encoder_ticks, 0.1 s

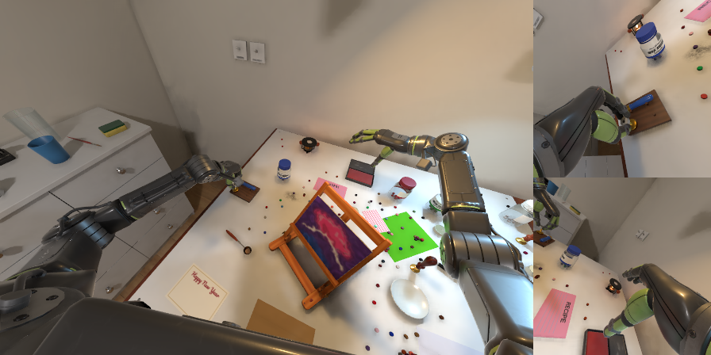R joints 54 28 -13 51 88 -73 -67, 660 -249 167, 28 41 -87, 48 73 50, 96, tips 15 -12 123, 21 106 124, 4 106 125, -13 107 122, -28 104 102. L joints 39 47 -49 107 35 -64 35, 524 215 54, 7 2 -100, -97 23 -6, 11, tips 15 -31 124, 24 -55 126, 6 -60 125, -10 -41 60, -22 -40 55. Torso joints 388. Base. Head 10 48. Camera 101 14 593, 66 12 -74, 17 -98 0
2664,2364,1897,2627,3047,1219,1285,96,15,-12,123,21,106,124,4,106,125,-13,107,122,-28,104,102,2487,2588,1492,3261,2443,1322,2442,11,15,-31,124,24,-55,126,6,-60,125,-10,-41,60,-22,-40,55,388,0,0,2048,2161,2594

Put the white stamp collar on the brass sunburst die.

2664,2364,1897,2627,3047,1219,1285,96,15,-12,123,21,106,124,4,106,125,-13,107,122,-28,104,102,2485,2587,1491,3259,2441,1324,2442,0,15,-36,123,23,-52,125,6,-58,125,-10,-42,60,-22,-40,55,388,0,0,2048,2160,2593
